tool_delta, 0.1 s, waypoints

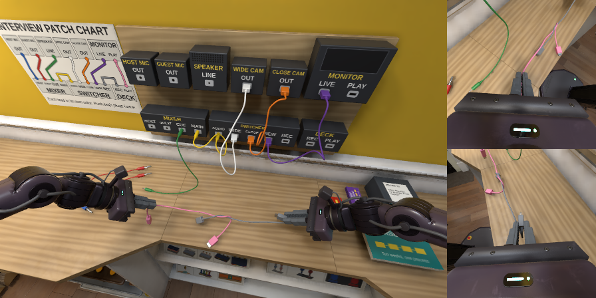R 200 566 278, -69 66 31, 41 1 91, 11. L -227 546 314, 61 75 27, 41 0 -91, 2. Base. Head -2 44. Camera 658, 0 70 72, 100 0 0

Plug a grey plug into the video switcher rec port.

R478515470504505495489 L506500495498500502498 E500502
